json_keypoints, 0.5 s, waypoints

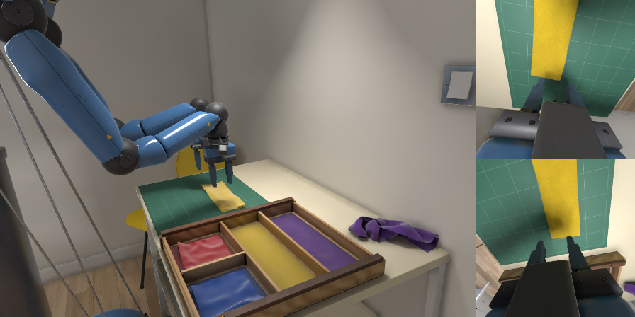R 529 -80 892, 0 0 -100, 100 -4 0, 44. L 537 114 892, 0 0 -100, -100 5 0, 44. Base. Camera 195 -1021 1286, 37 88 -31, 91 -41 -7
{"right": {"points": [529.2, -80.2, 1011.7, 496.8, -78.9, 891.8, 560.9, -81.3, 891.6]}, "left": {"points": [537.4, 113.1, 1011.7, 505.2, 115.3, 891.8, 569.1, 112.1, 891.6]}, "base": [0.0, 0.0, 0.000]}

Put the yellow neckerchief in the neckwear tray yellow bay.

{"right": {"points": [521.6, -82.3, 932.2, 494.5, -81.0, 810.7, 560.8, -83.5, 814.0]}, "left": {"points": [527.8, 115.2, 932.5, 500.4, 115.7, 811.0, 567.3, 113.2, 814.4]}, "base": [0.1, 0.1, 0.000]}
